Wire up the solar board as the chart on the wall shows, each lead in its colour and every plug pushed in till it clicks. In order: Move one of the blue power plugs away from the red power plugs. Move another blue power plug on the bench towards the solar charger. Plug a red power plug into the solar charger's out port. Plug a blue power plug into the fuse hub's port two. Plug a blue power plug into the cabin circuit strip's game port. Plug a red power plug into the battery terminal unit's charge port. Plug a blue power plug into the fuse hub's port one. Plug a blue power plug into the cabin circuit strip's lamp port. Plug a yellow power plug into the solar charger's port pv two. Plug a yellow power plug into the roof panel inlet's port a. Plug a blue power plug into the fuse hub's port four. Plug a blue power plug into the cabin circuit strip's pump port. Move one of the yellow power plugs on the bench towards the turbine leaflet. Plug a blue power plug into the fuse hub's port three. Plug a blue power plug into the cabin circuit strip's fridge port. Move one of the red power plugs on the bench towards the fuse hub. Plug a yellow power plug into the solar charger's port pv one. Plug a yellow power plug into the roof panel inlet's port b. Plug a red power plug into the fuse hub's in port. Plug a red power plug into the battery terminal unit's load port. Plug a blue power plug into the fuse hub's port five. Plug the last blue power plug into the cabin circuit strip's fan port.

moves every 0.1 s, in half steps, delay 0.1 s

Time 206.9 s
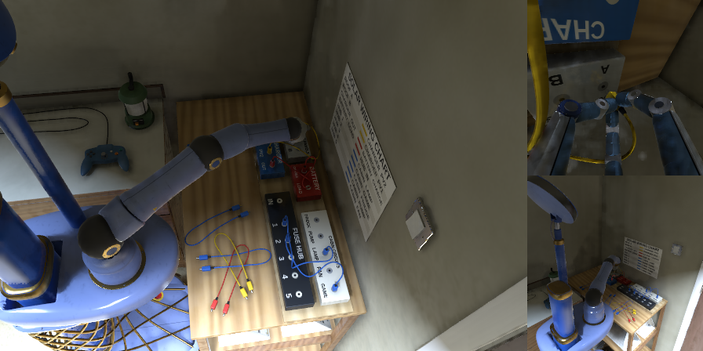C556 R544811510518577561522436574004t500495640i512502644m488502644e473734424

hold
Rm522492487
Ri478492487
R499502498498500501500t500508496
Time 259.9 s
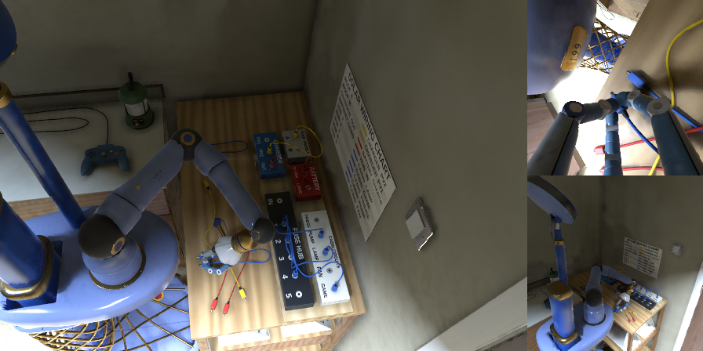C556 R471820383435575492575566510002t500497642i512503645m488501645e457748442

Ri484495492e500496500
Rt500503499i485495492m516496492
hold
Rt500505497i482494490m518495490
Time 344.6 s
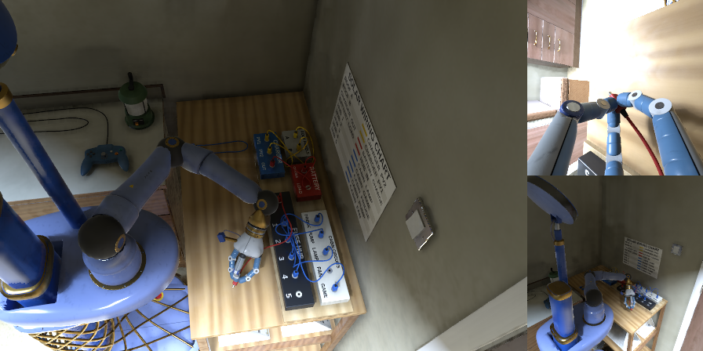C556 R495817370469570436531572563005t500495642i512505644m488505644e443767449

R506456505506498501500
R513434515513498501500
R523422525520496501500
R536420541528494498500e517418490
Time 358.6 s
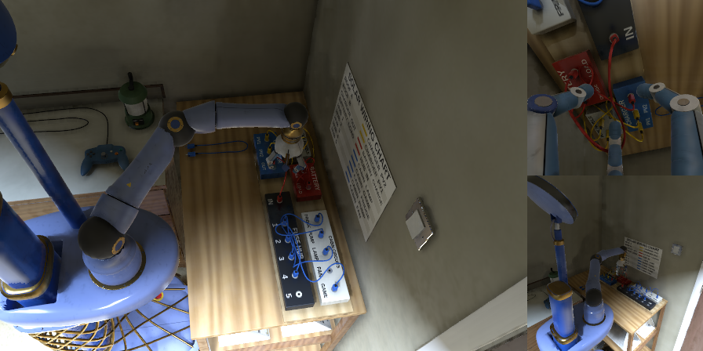C556 R529790460497600507415494552065t500460647i535520647m465520646e450727441

R451504525502436506500
R453504524503436508500
R454506525504436509500
R457506526506436508500
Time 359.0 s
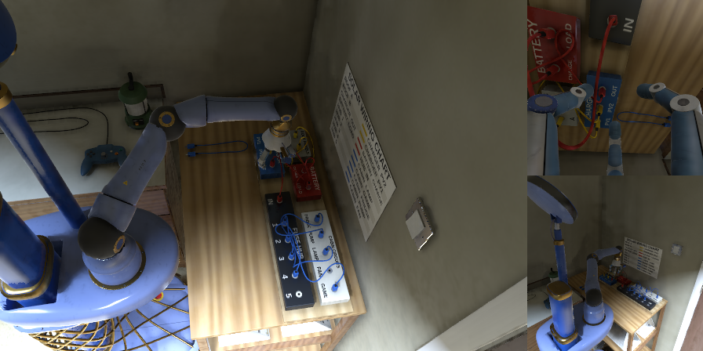C556 R518791466489599505401489505065t500460647i535520647m465520646e446725442

R459506524507436507500
R457508523509436509500
R457510523510438510500
R460508523511438512500
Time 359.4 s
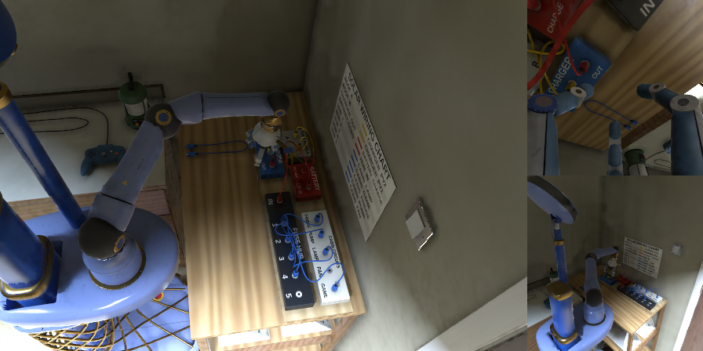C556 R509792470482598504408485463065t500460647i535520647m465520646e444724443

R460508523513438511500
R460510523514438512500e497506502
R460510523514438512500e498510504
R460510523516440513500
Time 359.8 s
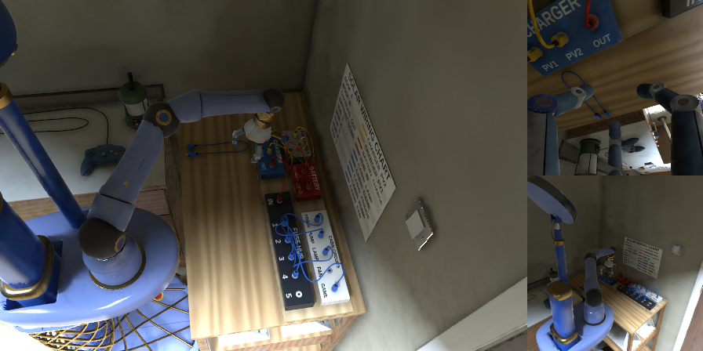C556 R499795476472596501442484420065t500460647i535520647m465520646e443725443

R460510523519440513500
R460510523520440515500
R460512523520442515500
R460512523523442515500
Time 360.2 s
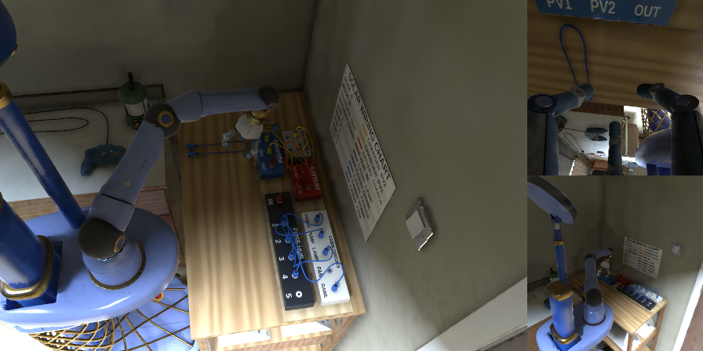C556 R490797481462592499486493401065t500460647i535520647m465520646e444726444

R459512524526442516500
R457512523526444516500
R456512524527444518500
R457512526529444516500
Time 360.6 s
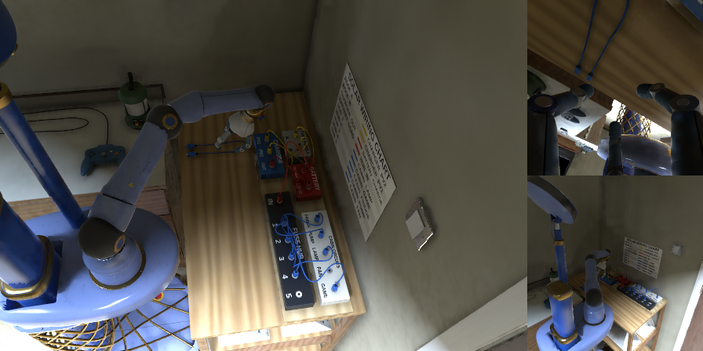C556 R480800487452588497529513405065t500460647i535520647m465520646e445728444

R457514526530446518500
R452514526531448520500
R454516528533448519500
R452516529535448519500
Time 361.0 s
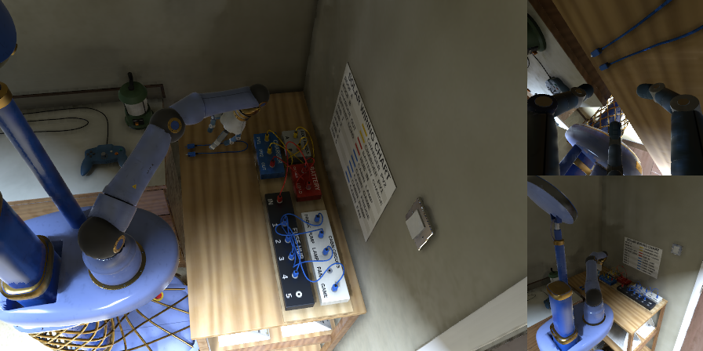C556 R470803492442582494561538430065t500460647i535520647m465520646e446733445

R448518530535450519500
R446520531538452519500
R443526533538452519500
R443534533538454519500
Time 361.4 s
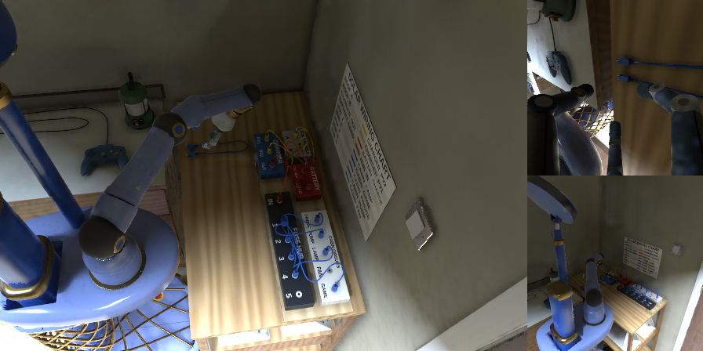C556 R458807499434575492573562471065t500460647i535520647m465520646e446740447

R451544527535460519500
R462552522530468515500
R478550513519482509500
R489538505508494504500
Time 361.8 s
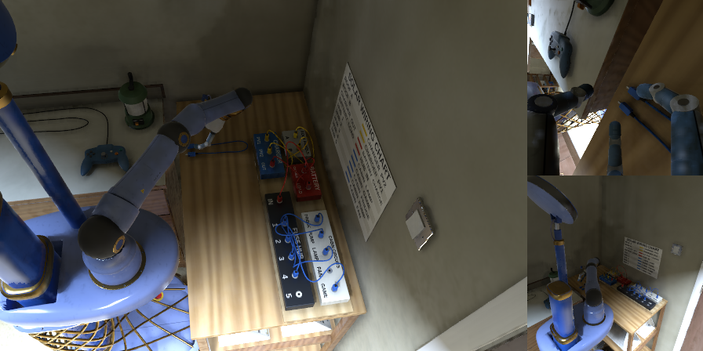C556 R448817505428568489568573508065t500460647i535520647m465520646e448753448

R497520502
hold
R500500500
hold
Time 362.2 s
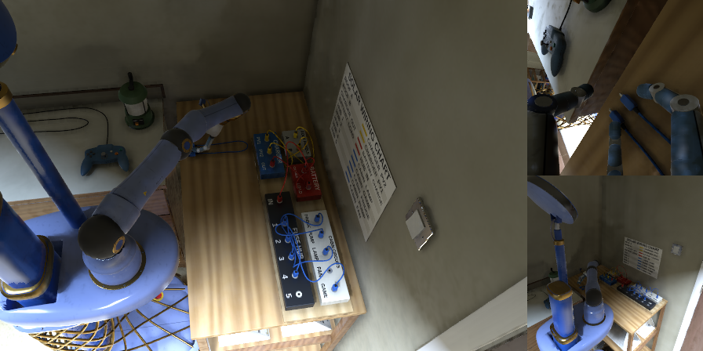C556 R447821505427568490567574510065t500460647i535520647m465520646e448756447

hold
R500500500500504500500t500503500i498499500m502499500
R500502500499506498500t500508500i493496500m507496500
R500506500499508498500t500512500i490494500m510494500
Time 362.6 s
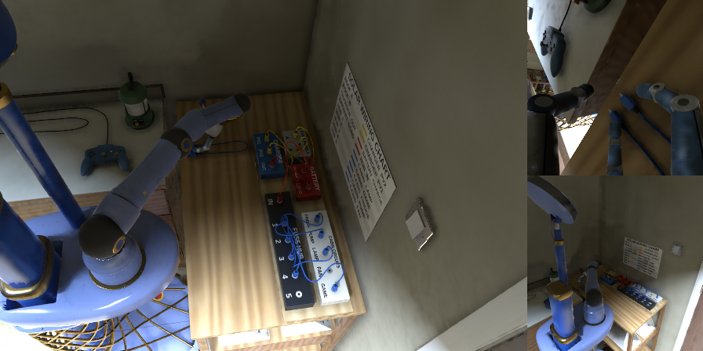C556 R447821505427568491567573509062t500462647i534520647m466520646e447754448

R502508499499510498500t500512500i490494500m510494500
R502512499502508499500t500512500i490494500m510494500
R500516500502506499500t500505500i496497500m509495500
R500518500t500504500i495497500m504498500
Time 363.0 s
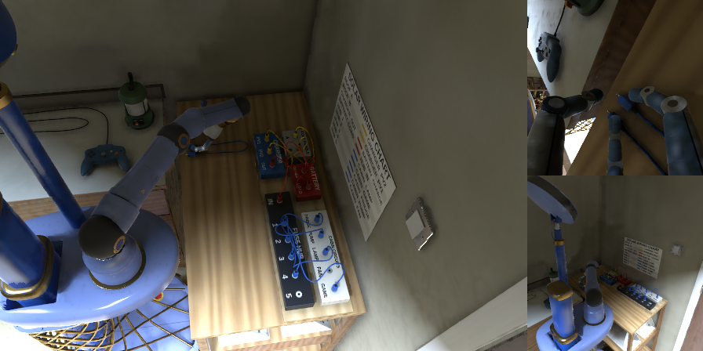C556 R447823505427568496568573505034t500477647i522513647m478513647e446751448

R499518498499504498500t500502499i498499499
R500518500t500507498i492496497m506497497
R500514500t500501500i499500500m501500500
Rt500503499i495497498m505497498
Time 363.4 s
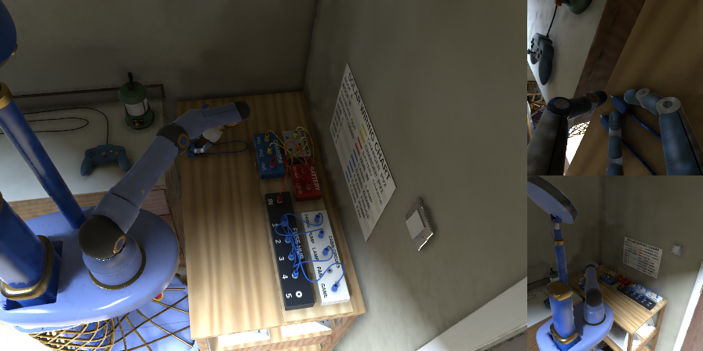C556 R447827505428569497569572502022t500482645i517510645m483510645e446753448

Rt500498501i501501501m499501501
Rt500498501
hold
R500500500t500502500i500499501m501499501
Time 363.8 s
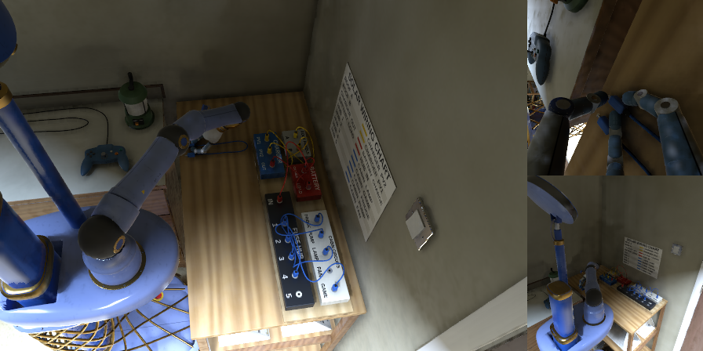C556 R447828505428569497569572503023t500480646i517510646m483510646e446753448

R500504500t500505500i494496501m506496501
R500508500i492495500m508495500
Rt500505500i495498500m505498500
Rt500505500i500502500m500502500
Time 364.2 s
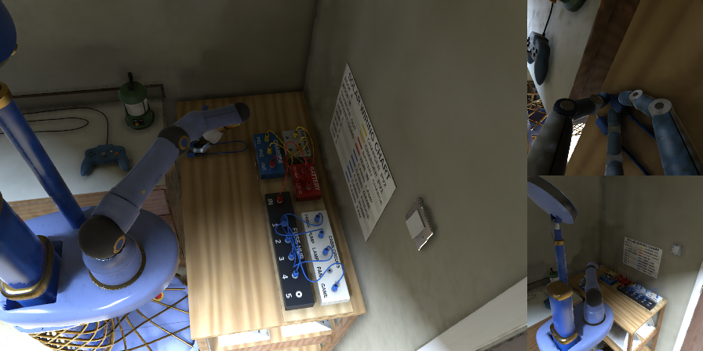C556 R447829505428569497569572503013t500485647i513505647m487505647e446754448

R499502498t500501500i497501499m503501499
R499500498t500503498i491498496m509497496
R500494500t500507496i485494493m515494493
R500482500t500512493i479491488m521490488
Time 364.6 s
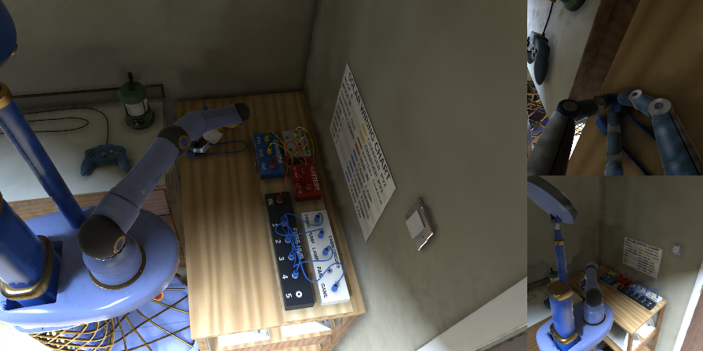C556 R447829505428569497569572503010t500489645i513505646m487505646e446754448

R500470500i479490487m522491487
R499462498i479492487
R499458498t500506497
R500460500
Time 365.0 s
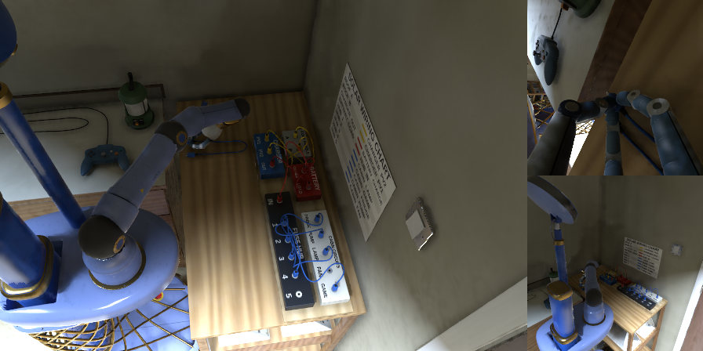C556 R447822505428569497569572503006t500493643i512503646m488503646e445749448

R500476500m522493487
hold
R500498500
hold
R502496499t500508495i476492485m525492484
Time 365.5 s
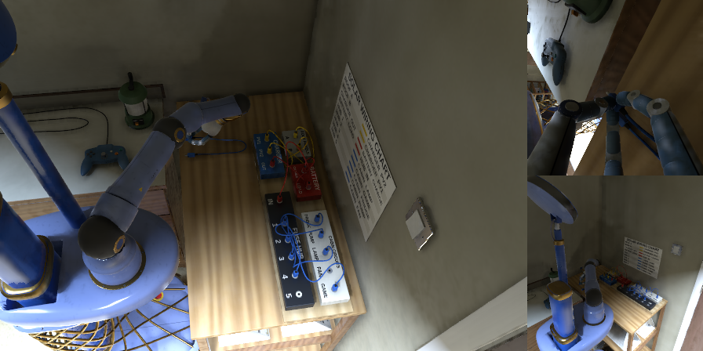C556 R447818505428569497569572503006t500492643i512503646m488503646e444745448

R504476499497504500500t500510494i473491483m527491482
R513452501492512499500i473491482m528491481
R530434501482524496500
R552428500471536494500t500509495i472491482
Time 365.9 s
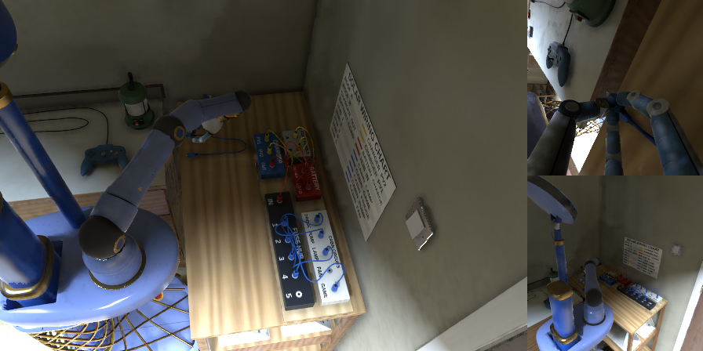C556 R449811505428570498570572495005t500493643i512504646m488503646e445740447

R569438500465546493500
R579452501465552493500i472491481
R579462491464554494500m529491480
R574470480465554495500t500508496
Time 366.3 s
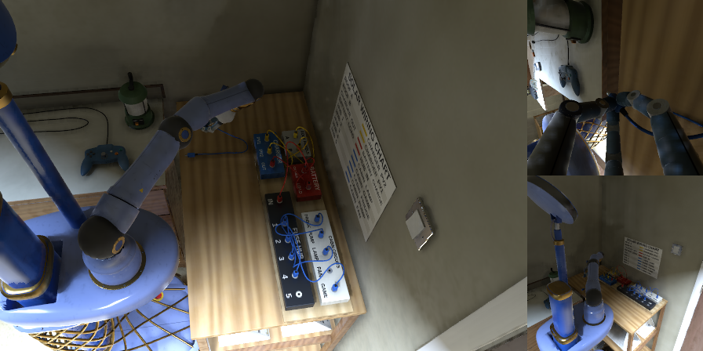C556 R465798506433574505564561453005t500494643i512504646m488503646e454740442

R562478463466554497500
R552484449467556499500
R540490439469556498500i471491481e471432494
R530494435470556499500t500507496e463438497
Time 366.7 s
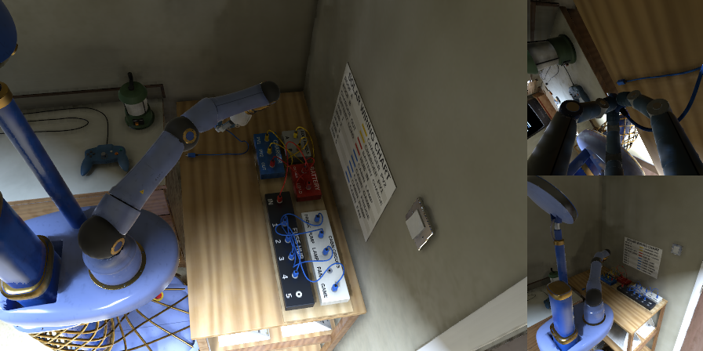C556 R478794497438577513537543418005t500494643i512504646m488503646e453729440

R520496435468556500500m530491479e465444495
R514498434470556502500
R511502433471556504500
R510502434471556504500t500506497i471492481
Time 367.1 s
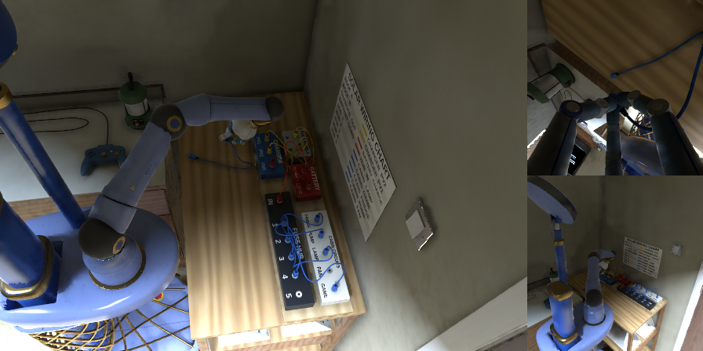C556 R483794483444580521496523403004t500494643i512504646m488503646e446717438

R510502434472556505500m530492480
R508502435474558508500
R508502435475558510500
R510502434475558510500t500505497e487482495
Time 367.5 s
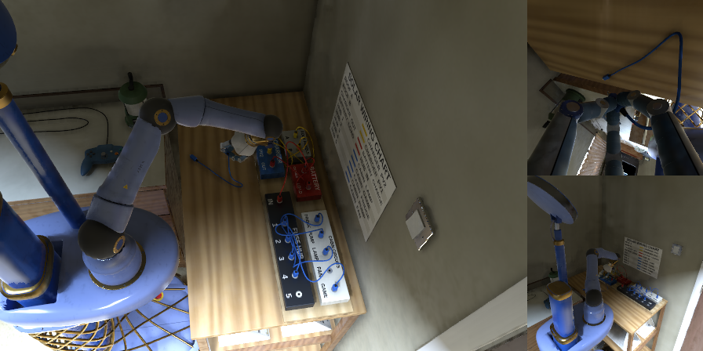C556 R485794469451582529453503412005t500494643i512504646m488503646e442710435

R511500436476558512500m530492479
R509500437478558513500
R511500436479558515500
R510500434480558517500t500505498
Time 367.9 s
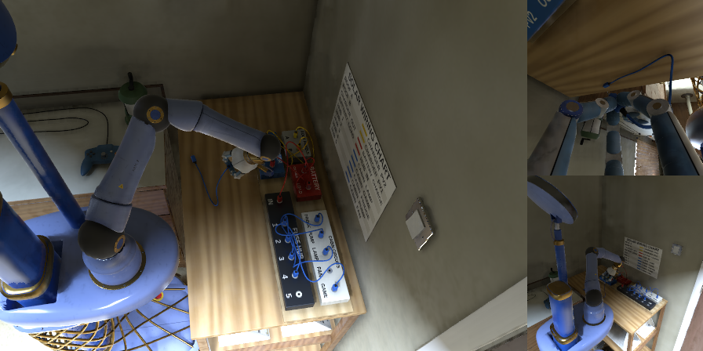C556 R487795455458583536420484443005t500494643i512504646m488503646e441706433

R510502434481558518500t500504498e505496494
R511502433484558519500i470493480e508500494
R511500433484558519500
R513500432485558520500
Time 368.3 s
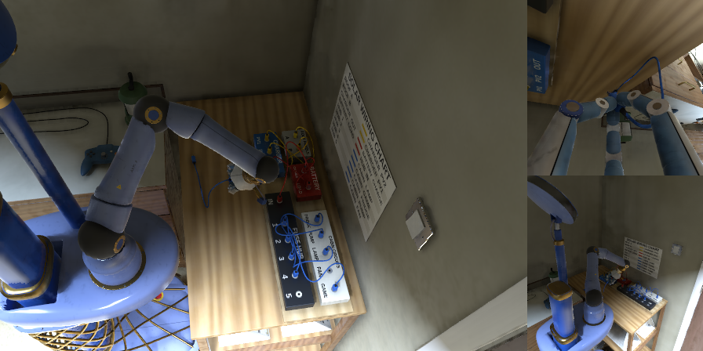C556 R490795442463583542407469480005t500493643i512504646m488503646e443706431

R512500430487558524500m530493479
R512500428487558524500t500503498e530504486
R513500425489556525500t500503499e534508486
R513500422490556527500e539510479
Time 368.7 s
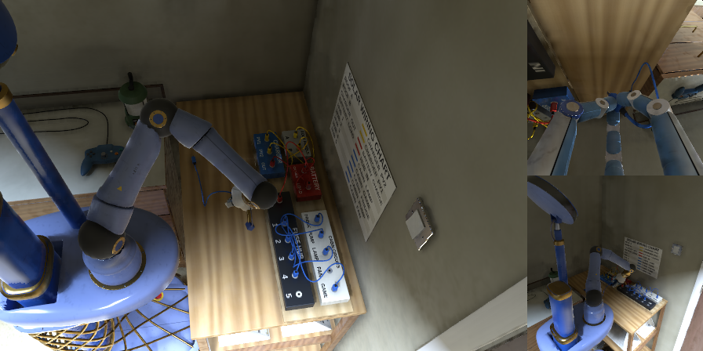C556 R493795425471582550418452530005t500493643i512504646m488503646e450705427

R515500418491558529500m531493479e546512475
R518500414492558527500e553514467
R523498408494556529500t500503499e560518457
R529498399495554531500e565510437
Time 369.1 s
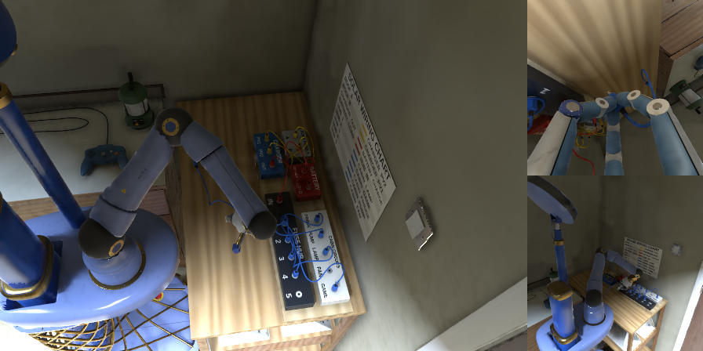C556 R497795407478579557451440563005t500493643i512504646m488503646e461708420

R539494392497546527500t500502499e568504415
R549490389498534521500e562498400
R560488394498518511500e554500396
R573482402500506503500i469493479e546506399
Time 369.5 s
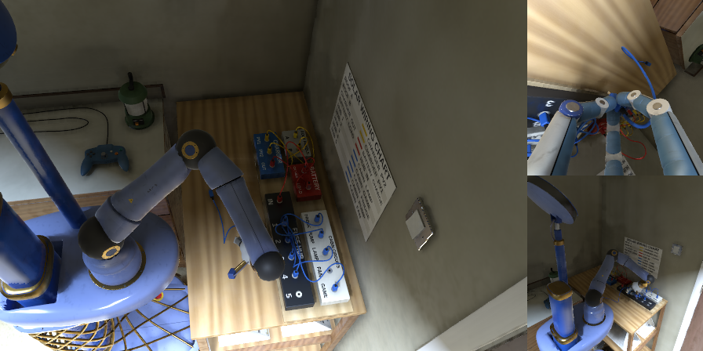C556 R507793383481576562484436575005t500493643i512504646m488503646e475709399

R586478417e540512401
R598478431e533518398
R606488439t500501499e534538402
R604506446e536560406
